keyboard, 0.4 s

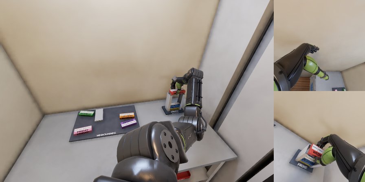R 269 458 696, -2 99 12, -20 -12 97, 34, tips 14 20 124, 25 68 125, 6 69 125, -10 43 56, -22 42 51. L -414 -99 -56, -29 59 75, 90 -10 43, 96, tips 15 12 123, 21 -106 124, 4 -106 125, -13 -107 122, -28 -104 102. Base. Head -79 33. Camera 1448, 0 55 83, 100 0 0

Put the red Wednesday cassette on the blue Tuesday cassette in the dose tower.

R> a3 f6 w1 k2 e2 x15
